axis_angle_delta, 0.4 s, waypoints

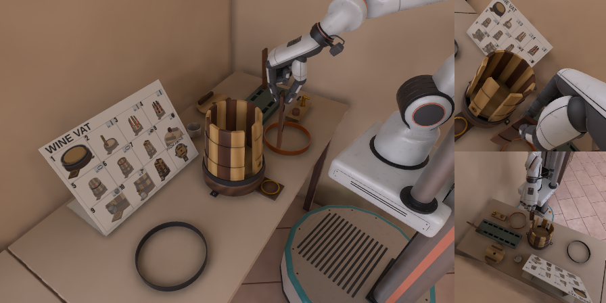R 374 212 1035, -1 -2 -100, 88 48 -2, 0, tips 21 50 176, 23 77 178, 9 64 90, -15 61 80, -31 60 72. Camera -69 865 1533, 53 -51 -68, -69 -72 0

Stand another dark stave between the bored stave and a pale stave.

position: -2.1 5.1 0.1; rotation: 0.10 0.01 1.00 6.9; thumb: 0.2 1.4 -0.5; index: 0.2 -1.4 -0.5; middle: 0.0 0.0 0.0; ring: 0.0 0.0 0.0; little: 0.1 -0.1 0.0
